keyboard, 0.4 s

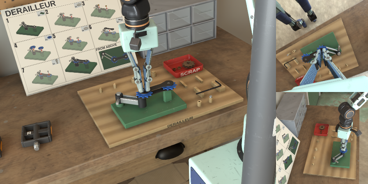R -36 562 925, 0 100 0, -98 0 -19, 6. Base. Camera 1555, -5 53 84, 100 9 0

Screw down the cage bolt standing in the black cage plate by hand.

> e19 x6
